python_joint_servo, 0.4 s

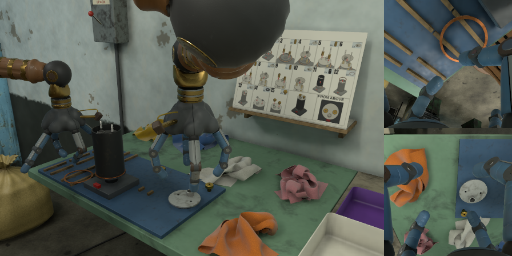R joints 75 61 -116 113 52 -81 3, 511 -323 169, 0 0 -100, 71 71 0, 112, tips 0 -66 179, 65 0 178, 0 66 178, -65 0 178. L joints 67 42 -118 106 37 -84 145, 484 169 73, 0 0 -100, 0 -100 0, 42, tips 0 36 166, 146 0 158, 0 -26 163, -146 0 158. Torso joints 621. Base. Camera -64 -776 540, 74 58 -33, 61 -79 0
right.servo_j([1.318, 1.057, -2.025, 1.976, 0.914, -1.408, 0.046])
right.gripper.move(0.112)
right.move_thumb(0.000, -0.066, 0.179)
right.move_index(0.065, 0.000, 0.178)
right.move_middle(0.000, 0.066, 0.178)
right.move_ring(-0.065, 0.000, 0.178)
left.servo_j([1.164, 0.739, -2.068, 1.846, 0.638, -1.460, 2.526])
left.gripper.move(0.042)
left.move_thumb(0.000, 0.036, 0.166)
left.move_index(0.146, 0.000, 0.158)
left.move_middle(0.000, -0.026, 0.163)
left.move_ring(-0.146, 0.000, 0.158)
torso.move(0.621)
base.move(0.000, 0.000, 0.000)

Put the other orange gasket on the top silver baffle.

left.servo_j([1.168, 0.737, -2.073, 1.843, 0.634, -1.454, 2.525])
left.gripper.move(0.025)
left.move_thumb(0.000, 0.025, 0.163)
left.move_index(0.145, 0.000, 0.158)
left.move_middle(0.000, -0.019, 0.163)
left.move_ring(-0.145, 0.000, 0.158)
